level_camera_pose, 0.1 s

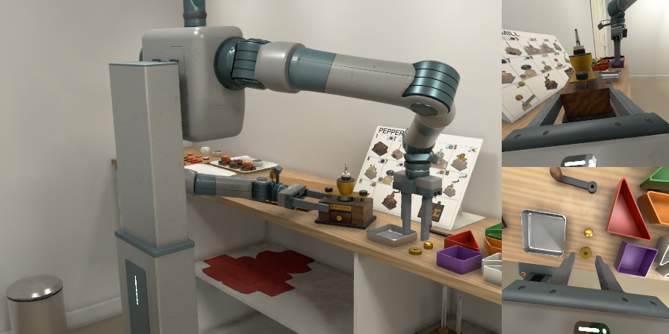R 432 549 1543, 0 100 1, 60 1 -80, 50. L 244 550 1862, 88 9 -47, -47 0 -88, 100. Base. Camera 607, -1 22 98, 100 3 0
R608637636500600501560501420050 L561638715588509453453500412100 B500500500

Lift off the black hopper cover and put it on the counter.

R608635636500600501560501420050 L561637715588509453453500412094
